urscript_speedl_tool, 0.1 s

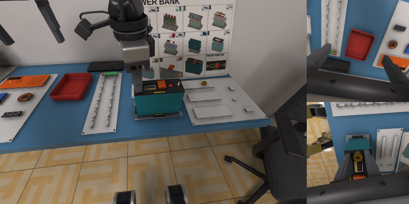R -44 208 255, 0 100 0, -28 0 96, 28. L -293 114 315, 0 100 0, -99 0 -11, 110. Base. Camera 328, 0 74 67, 100 0 0

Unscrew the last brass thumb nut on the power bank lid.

speedl(in_tool([0.000, 0.000, 0.000, -0.01, 0.01, -2.12]), a=5) # right
rq_move(220) # right
speedl(in_tool([0.000, 0.000, 0.000, 0.00, 0.00, 0.00]), a=5) # left
rq_move(0) # left
set_base([0.000, 0.000, 0.00])
